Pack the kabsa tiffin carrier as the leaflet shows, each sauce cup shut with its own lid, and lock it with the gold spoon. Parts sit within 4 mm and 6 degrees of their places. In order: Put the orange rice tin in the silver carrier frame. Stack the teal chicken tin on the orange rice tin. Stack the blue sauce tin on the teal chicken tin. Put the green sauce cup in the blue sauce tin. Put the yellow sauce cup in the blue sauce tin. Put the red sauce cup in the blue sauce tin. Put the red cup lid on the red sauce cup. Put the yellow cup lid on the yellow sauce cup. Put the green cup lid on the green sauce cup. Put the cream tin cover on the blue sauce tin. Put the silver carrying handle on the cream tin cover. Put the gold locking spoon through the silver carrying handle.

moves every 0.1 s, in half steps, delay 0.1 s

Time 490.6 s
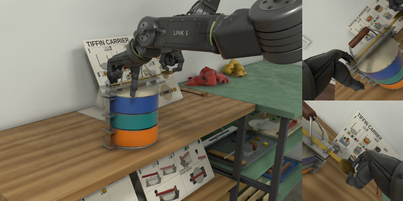C517 R518556517500600500424500566006t514526590i515553592m505536562r492534555l482532550e567471558 L484555463484597516566522429070t512502605i520419605m506419605r492466556l482467550e554507383

R504492503 L502480500
R505494507 L502478500
R507496507 L502476500
R509498509 L502474500
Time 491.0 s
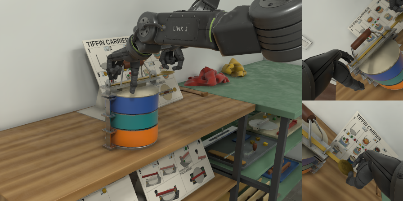C517 R518555518500600500424500566006t514526590i515553592m505536562r492534555l482532550e567470558 L484552463484597516566523429070t512502605i520419605m506419605r492466556l482467550e554506382

R511500508 L502472498
R511500510 L502474498
R509498509 L503474496
R509498509 L505478493
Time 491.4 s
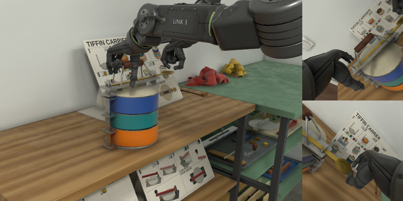C517 R519555519500600500424500566006t514526590i515553592m505536562r492534555l482532550e568469559 L484549463484597516566523429070t512502605i520419605m506419605r492466556l482467550e553505381

R509500509 L505478491502502500500
R509502507 L508482487
R507504505 L510484483
R508506503 L513486482502502500500
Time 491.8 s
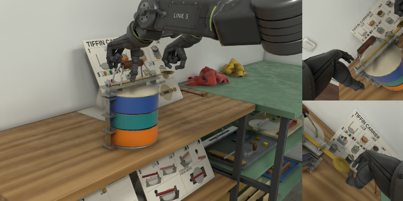C517 R521555521500600500424500566006t514526590i515553592m505536562r492534555l482532550e569469561 L484545461484597517566523428070t512502605i520419605m506419605r492466556l482467550e554503379

R506510503 L513486480502502502500
R506510503 L513486478502504502500
R504510501 L511488479
R504508501 L511488479
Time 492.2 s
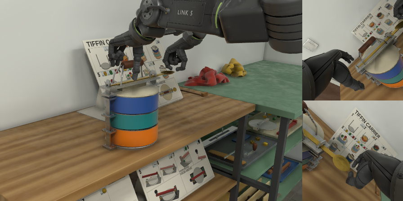C517 R521557521500600500424500566006t514526590i515553592m505536562r492534555l482532550e569470561 L486543458484597518565524428070t512502605i520419605m506419605r492466556l482467550e555502375

R502508498 L511488479502502500500
R500506498 L511488479
R499504496 L511490479502504502500
R497502495 L511490479
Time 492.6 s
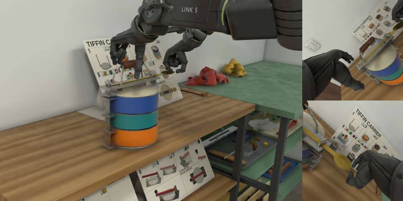C517 R521558521500600500425500566006t514526590i515553592m505536562r492534555l482532550e569472561 L487541455484597519564525427070t512502605i520419605m506419605r492466556l482467550e557500372

R497500494 L511488479
R495500493 L511488479502502500500
R495500491 L513488480502502500500
L513490482502504500500
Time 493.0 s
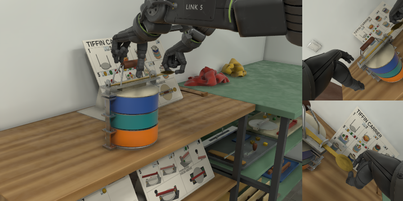C517 R520559520500600500425500566006t514526590i515553592m505536562r492534555l482532550e568472560 L489539451483597520562526426070t512502605i520419605m506419605r492466556l482467550e559499368

R499498496 L512490484
L510492485
L508492489502502502500
L505494493
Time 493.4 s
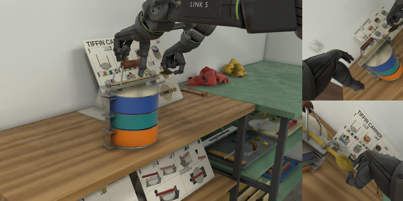C517 R520559519500600500425500566006t514526590i515553592m505536562r492534555l482532550e568472559 L490538448483596521561527426070t512502605i520419605m506419605r492466556l482467550e561497365

hold
hold
hold
hold
R502498500 L504498501
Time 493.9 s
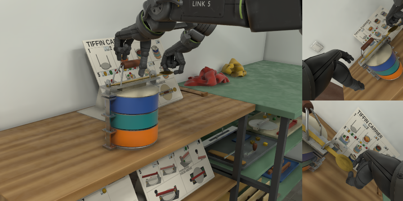C517 R520559519500600500424500566006t514525590i515553592m505536562r492534555l482532550e568472559 L490537447482596522560528425070t512502605i520419605m506419605r492466556l482467550e561497364

R500498498
R499498496
R499498496 L502498500
R499498496
R499498496
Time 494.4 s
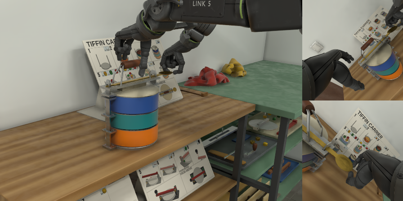C517 R519559518500600500425500566006t514525590i515553592m505536562r492534555l482532550e567472558 L490537447482596522560528425070t512502605i520419605m506419605r492466556l482467550e561497364

R497500494
R497500494
R497498495
R497498495
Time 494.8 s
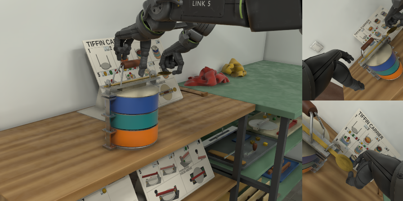C517 R518559517500600500424500566006t514525590i515553592m505536562r492534555l482532550e567473557 L490537447482596522560528425070t512502605i520419605m506419605r492466556l482467550e561496364

R497498495
R497500495e493498489
R497498495
R497498495
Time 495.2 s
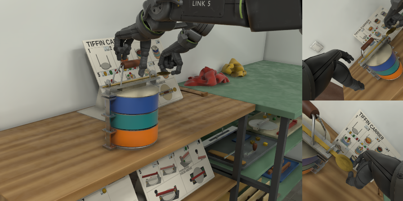C517 R517559516500600500425500566006t514525590i515553592m505536562r492534555l482532550e566473556 L490537447482596522560528425070t512502605i520419605m506419605r492466556l482467550e561496364

R499498496
R501498496
hold
hold
Rt500501500
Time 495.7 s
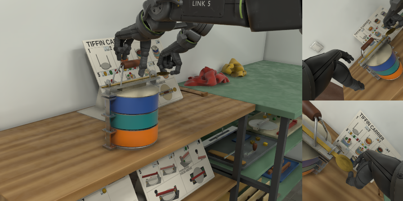C517 R517559516500600500425500566006t514525591i515553592m505536562r492534555l482532550e565472555 L490537447482596522560528425070t512502605i520419605m506419605r492466556l482467550e561496364

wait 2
R504498503t500494500i499507500
R507496507t499487500i498514499
R512494514t498483501i498518499
R520494519t499483506i499517506
R525492526t499485511i499515513
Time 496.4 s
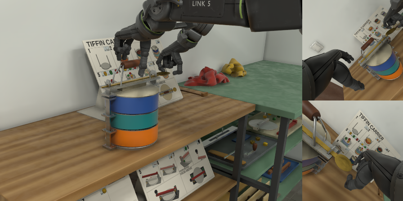C517 R517558516500600500425500566023t513515591i513566591m505536562r492534555l482532550e566472556 L490537447482596522560528425070t512502605i520419605m506419605r492466556l482467550e561496364

R530488529t500489511
R533482527498500498500
R533476523497498495500
R534468515497498494500e518470529
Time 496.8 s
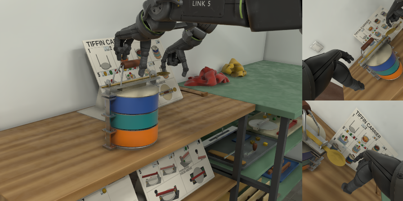C517 R522557521500600500424500565047t513499603i512581604m505536562r492534555l482532550e569471561 L490537447482596522560528425070t512502605i520419605m506419605r492466556l482467550e561496364

R535464511495496493500t500499500
R535460507495496493500t500499500
R535458507495496493500
R537458507495496493500
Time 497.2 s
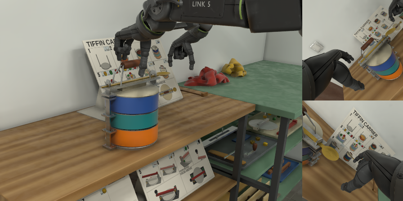C517 R527551523503600497423504564048t513498604i512581604m505536562r492534555l482532550e573466566 L490537447483596522560528425070t512502605i520419605m506419605r492466556l482467550e561497364

R535458507495496491500
R536460505495494491500
R534462503493494491500e524470519
R534462503493496493500
